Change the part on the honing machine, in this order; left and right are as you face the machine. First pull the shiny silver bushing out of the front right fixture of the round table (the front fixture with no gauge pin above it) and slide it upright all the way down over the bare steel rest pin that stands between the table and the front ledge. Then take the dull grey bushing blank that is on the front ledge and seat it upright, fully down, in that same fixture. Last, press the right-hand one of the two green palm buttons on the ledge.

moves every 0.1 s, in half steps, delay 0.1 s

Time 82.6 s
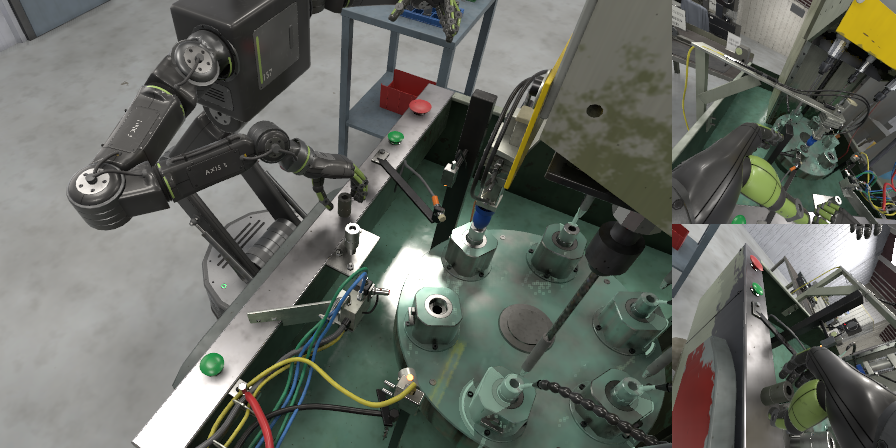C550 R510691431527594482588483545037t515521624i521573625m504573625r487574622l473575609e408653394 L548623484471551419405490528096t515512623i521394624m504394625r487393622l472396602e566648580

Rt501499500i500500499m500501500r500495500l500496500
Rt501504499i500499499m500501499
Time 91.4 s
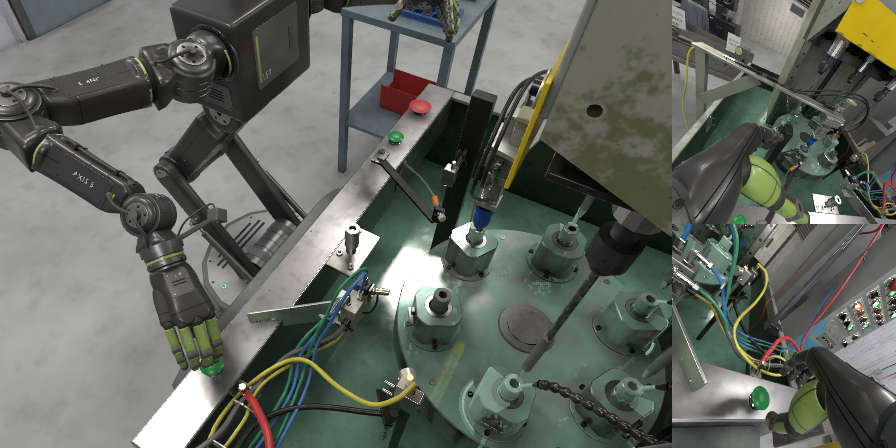C550 R454685343503595468557472423055t515512624i521582625m504582625r487582621l472584609e373630416 L547623484471551419405490528096t515512623i521394624m504394625r487393622l472396602e566648580

hold
hold
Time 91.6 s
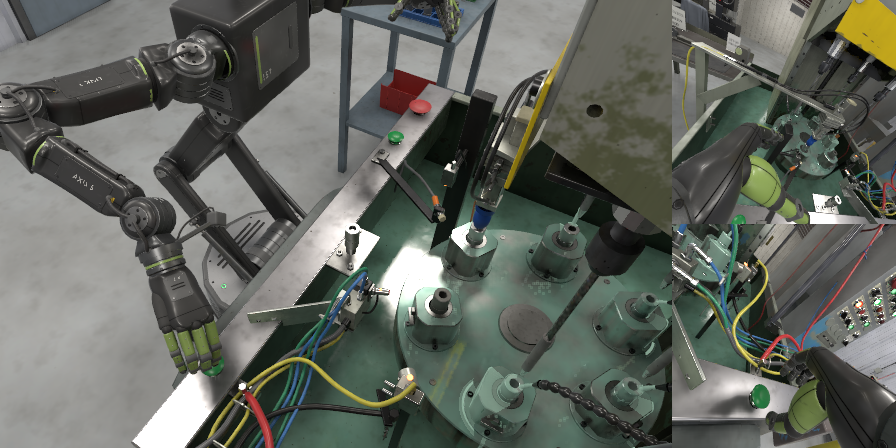C550 R453686343503595468556472422055t515512624i521582625m504582625r487582621l472584609e374630416 L547623484471551419405490528096t515512623i521394624m504394625r487393622l472396602e566648580

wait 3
R501496501
hold
hold
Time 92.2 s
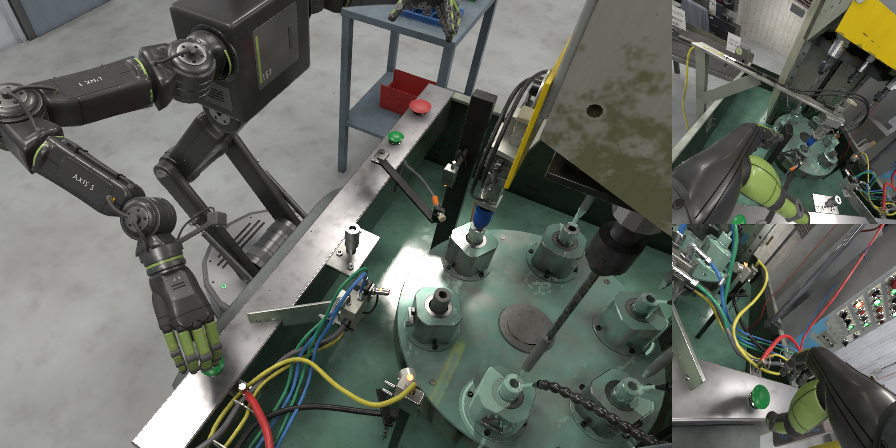C550 R453686343503595468556472422055t515512624i521582625m504582625r487582621l472584609e374630416 L547623484471551419405490528096t515512623i521394624m504394625r487393622l472396602e566648580

R500496503
hold
R503498500t500507500i500494500m500494500r500494500l500493500
R515502490t500513500i500488500m500488500r500488500l500487500
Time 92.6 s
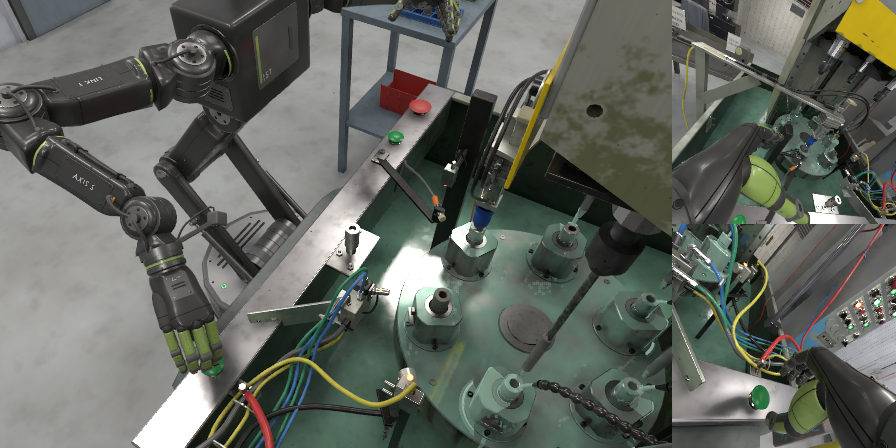C550 R454686343503595468556472422055t515512624i521582625m504582625r487582621l472584609e374630416 L547623484471551419405490528096t515512623i521394624m504394625r487393622l472396602e566648580

R528508480i500488500m500488500r500488500l500487500
R521514484t500511500i500488500m500488500r500488500l500488500
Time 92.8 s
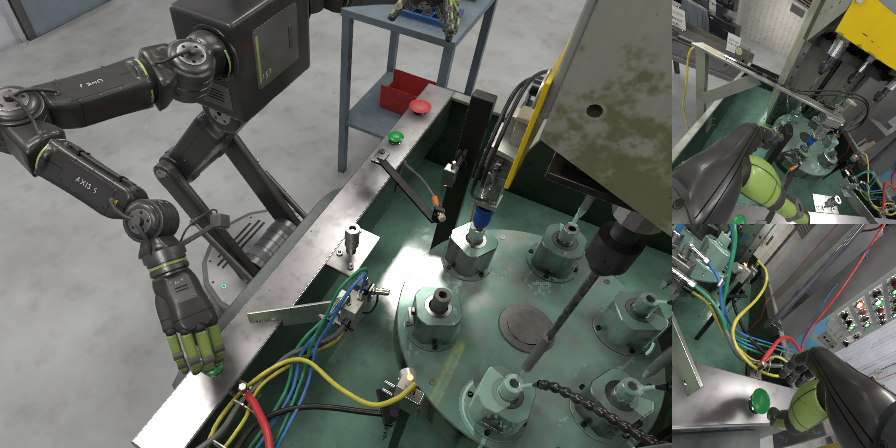C550 R456686341503595468556472422039t515520624i521574625m504574625r487574621l472575609e375631415 L547623484471551419405490528096t515512623i521394624m504394625r487393622l472396602e566648580

R508518494t500509500i500495500m500495500r500496500l500495500
R500518503t500503500i500495500m500495500r500496500l500495500
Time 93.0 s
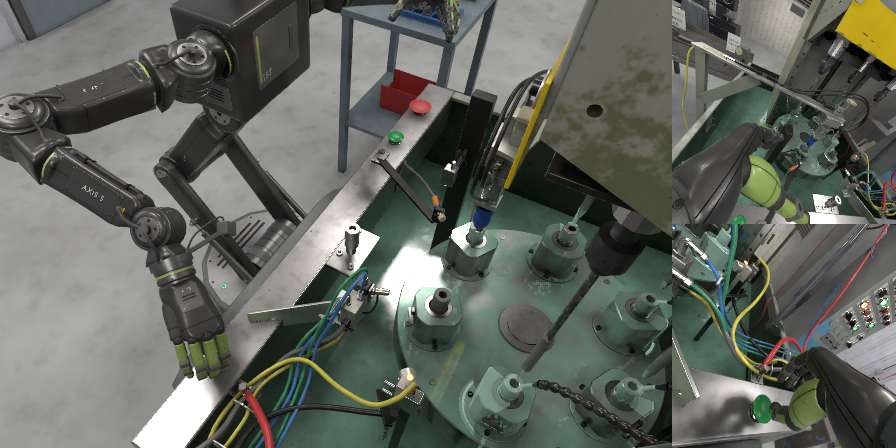C550 R458688339503595468556472422027t515526624i521567625m504567625r487568621l472568609e377632412 L547623484471551419405490528096t515512623i521394624m504394625r487393622l472396602e566648580

R499518504t500504500i500496500m500496500r500496500
R500516503t500502499i500497499m500498499
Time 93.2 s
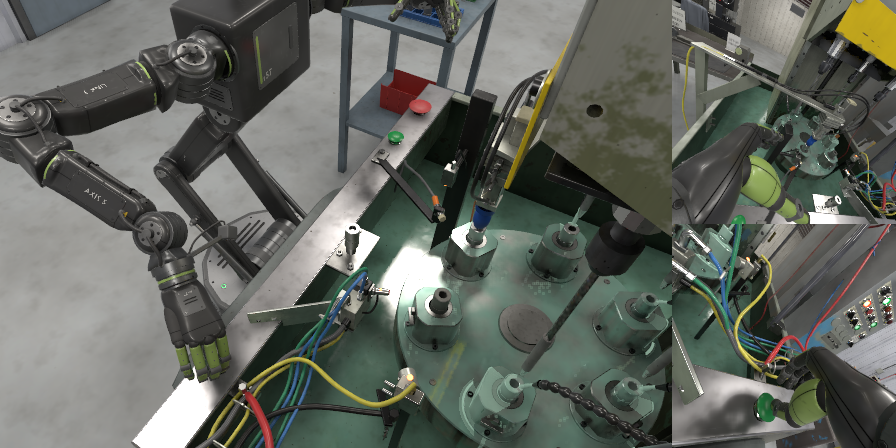C550 R458691339503595468556472422022t515529624i521565625m504565625r487566621l472566609e378632411 L547623484471551419405490528096t515512623i521394624m504394625r487393622l472396602e566648580

R500516503t501510497i499495498m500497499
R500514503t500502500i500499500m500499500
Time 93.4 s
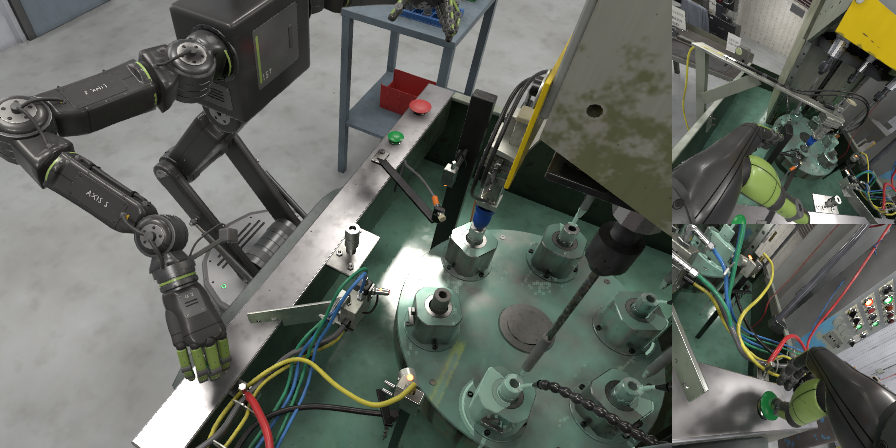C550 R458692339503595468556472422018t515531624i521563625m504563625r487563621l472565609e378633411 L547623484471551419405490528096t515512623i521394624m504394625r487393622l472396602e566648580

R499514501t501505499i500497500m500498500
Rt501507498i500495499m500497499
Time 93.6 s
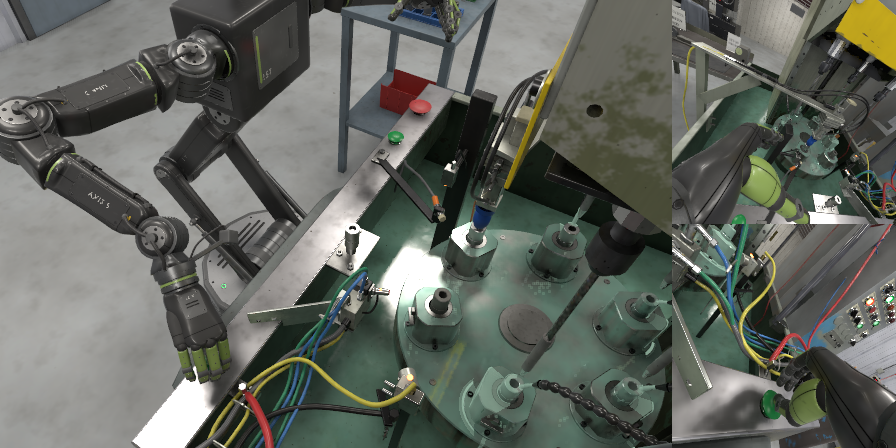C550 R458694339503595468556472422011t515536623i521561625m504562625r487563621l472565609e378633411 L547623484471551419405490528096t515512623i521394624m504394625r487393622l472396602e566648580

Rt500494502i500501501m500501501
Rt500491503i500503501
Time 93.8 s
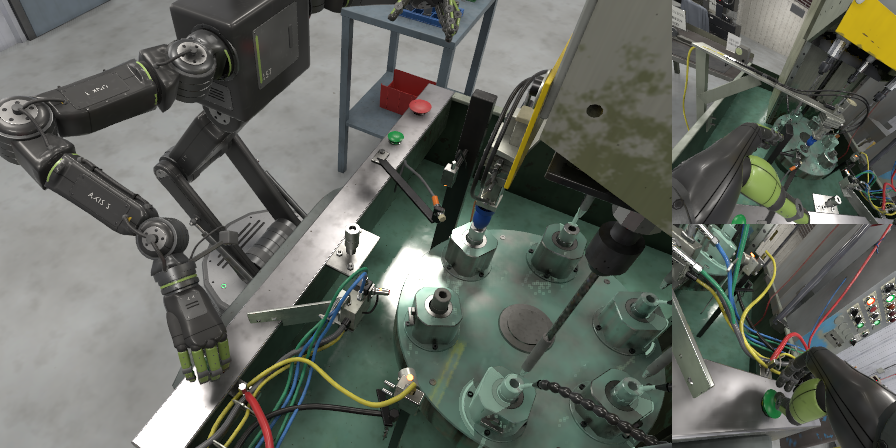C550 R457694340503595468556472422004t515541621i521558624m504561624r487563621l472565609e378633411 L547623484471551419405490528096t515512623i521394624m504394625r487393622l472396602e566648580

Rt500486504m500502501
Rt500486504
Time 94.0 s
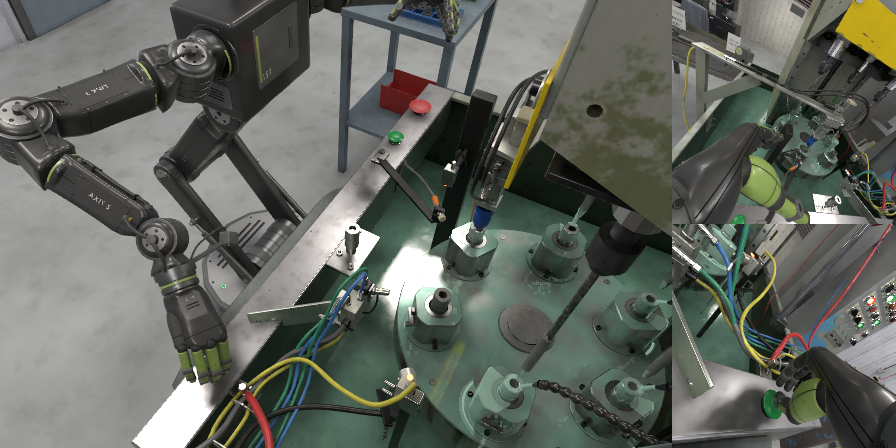C550 R458694339503595468556472422007t515540622i521561625m504562625r487563621l472565609e378633411 L547623484471551419405490528096t515512623i521394624m504394625r487393622l472396602e566648580

R500504503t500485504
R497508503t500484504
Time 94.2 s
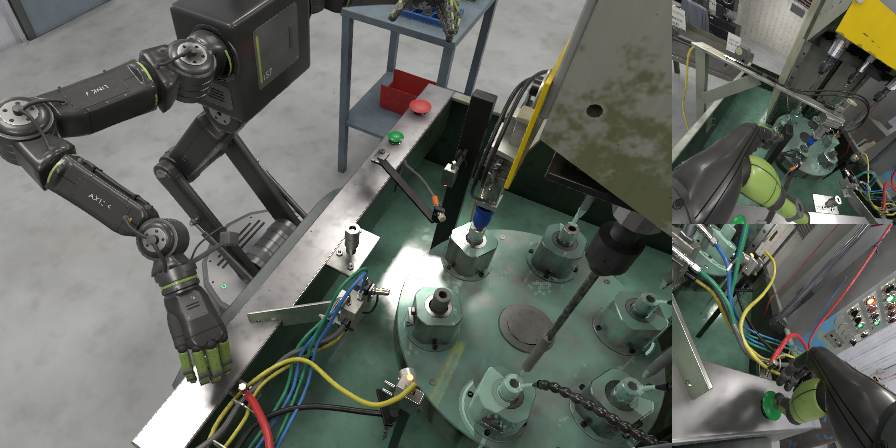C550 R458694339503595468556471422011t515537623i521562625m504562625r487563621l472565609e378633411 L548623484471551419405490528096t515512623i521394624m504394625r487393622l472396602e566648580

R497510503t500484503
Rt500483503
Rt501482503
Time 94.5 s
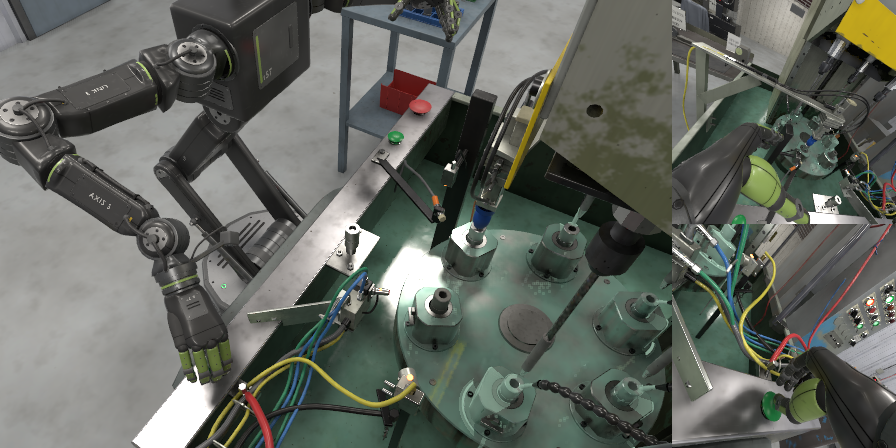C550 R458694339504594467556471423011t515536623i521562625m504562625r487563621l472565609e379633411 L547623484471551419405490528096t515512623i521394624m504394625r487393622l472396602e566648580

Rt501481503
Rt501480503
R496502504t502468501i500510500m500510500r500510500l500510500
R496478504t502453498i500520500m500520500r500520501l500521500
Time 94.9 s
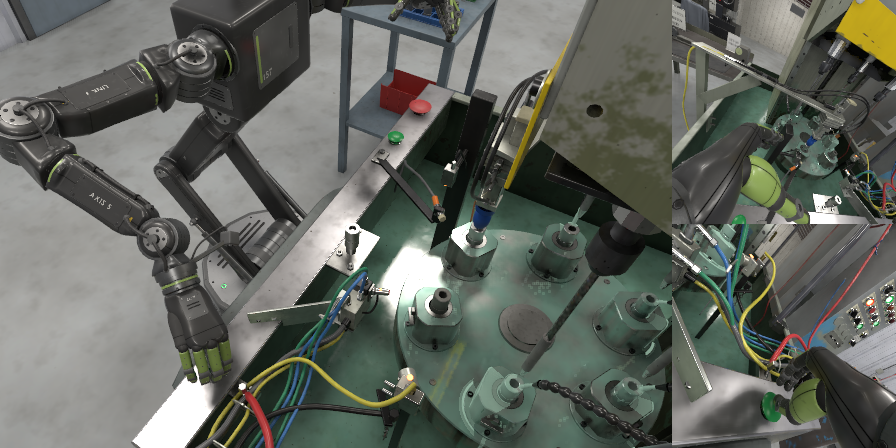C550 R458694339504594467556471423013t514535623i521562625m504562625r487563621l472565609e379633411 L547623484471551419405490528096t515512623i521394624m504394625r487393622l472396602e566648580

R494456503t503446493i500523500m500526500r500527500l500525499
R493440504t503460491i500520500
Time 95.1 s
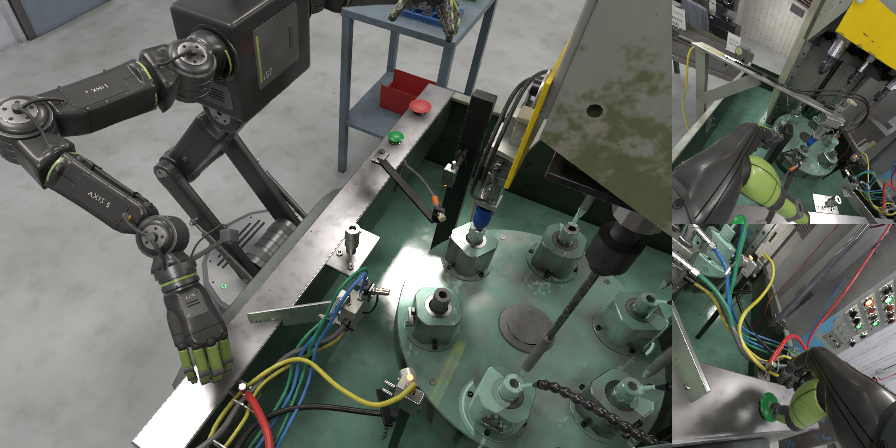C550 R458693339503595468556471422028t515524625i521567626m504567625r487568621l472570609e378633411 L547623484471551419405490528096t515512623i521394624m504394625r487393622l472396602e566648580

R490432510t500499500m500511500l501508499e482494519
R485438513t498515505e483492520
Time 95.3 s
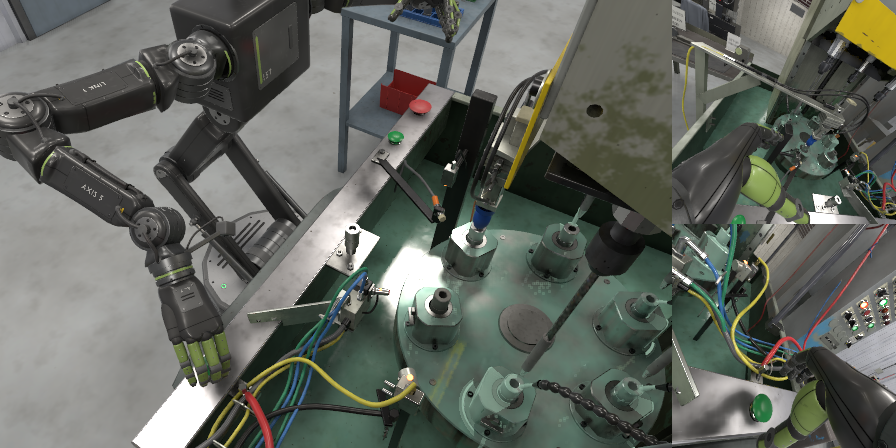C550 R457688339503595468556472422082t517487621i521583626m504584626r487585622l472588609e377631413 L547623484471551419405490528096t515512623i521394624m504394625r487393622l472396602e566648580

R482448513t498522506m500501500e482490522
R480462514500502500500t499514502l500501500e483490520
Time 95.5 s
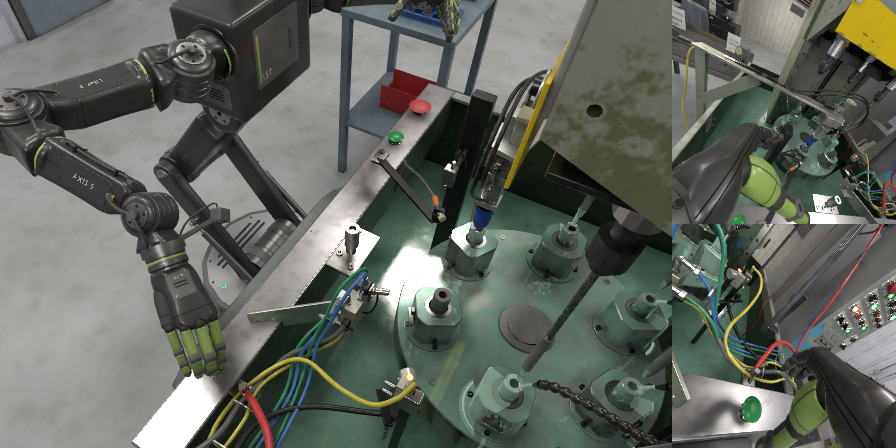C550 R455679340503595468556472422088t516488622i521591626m504591626r487591621l472592608e375630415 L547623484471551419405490528096t515512623i521394624m504394625r487393622l472396602e566648580

R483468512
R487476510t500503500
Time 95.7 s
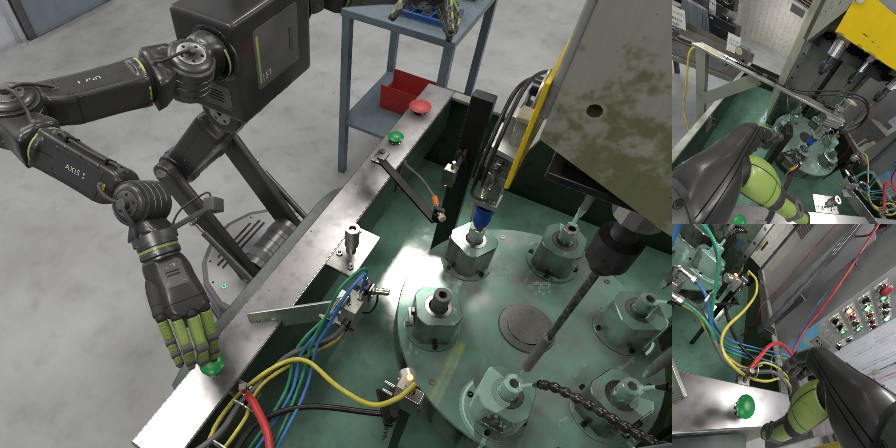C550 R453675342503595468556472422077t515500625i521591626m504591626r487591621l473592608e373629417 L547623484471551419405490528096t515512623i521394624m504394625r487393622l472396602e566648580

R493484507
hold
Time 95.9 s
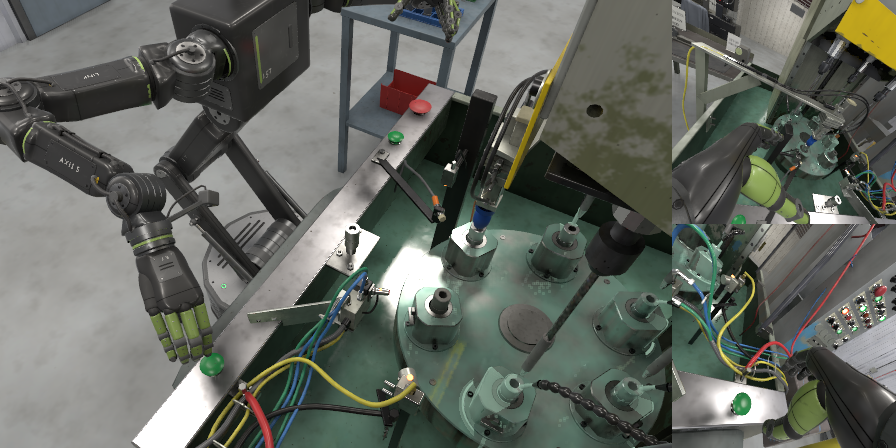C550 R452673343503595468556472422074t515502624i521591626m504591625r487591621l473592608e372628419 L547623484471551419405490528096t515512623i521394624m504394625r487393622l472396602e566648580

R500496503
hold
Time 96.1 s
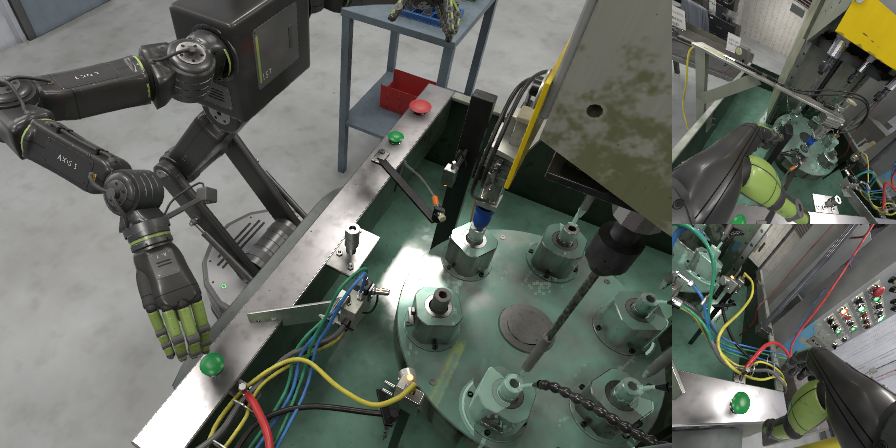C550 R451672343503595468556472422074t515502625i521591626m504591625r487591621l473592608e372628419 L547623484471551419405490528096t515512623i521394624m504394625r487393622l472396602e566648580

hold
hold
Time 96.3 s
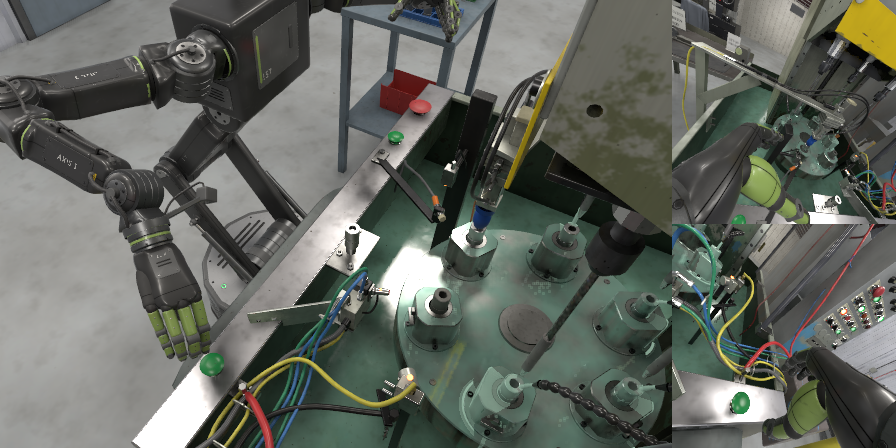C550 R451672343503595468556472422074t515503625i521591626m504591625r487591621l473592608e372628419 L547623484471551419405490528096t515512623i521394624m504394625r487393622l472396602e566648580

hold
hold
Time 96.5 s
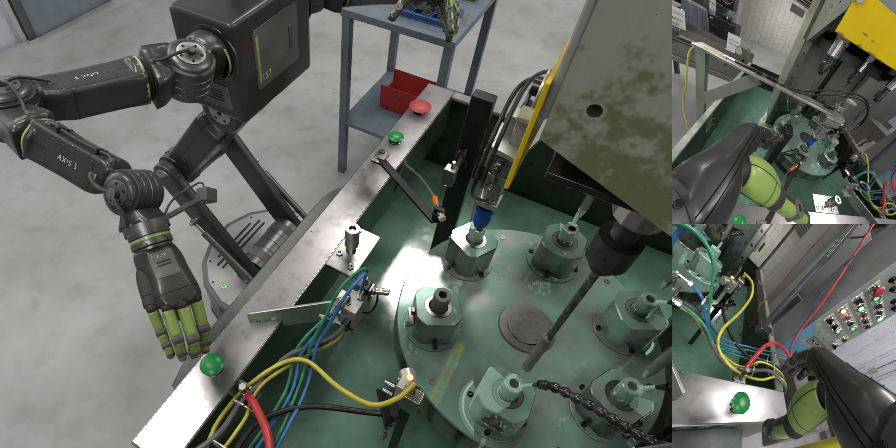C550 R451672343503595468556472422074t515503625i521591626m504591625r487591621l473592608e372628419 L547623484471551419405490528096t515512623i521394624m504394625r487393622l472396602e566648580

hold
hold
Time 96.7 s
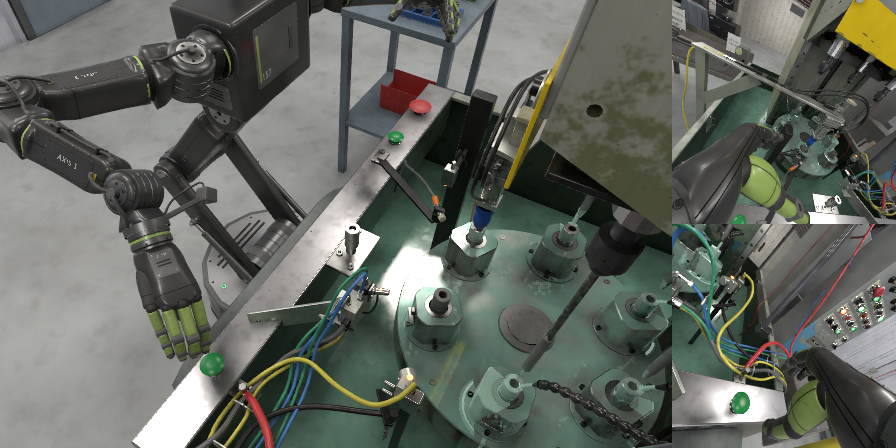C550 R451672343503595468556472422074t515503625i521591626m504591625r487591621l473592608e372628419 L547623484471551419405490528096t515512623i521394624m504394625r487393622l472396602e566648580

done
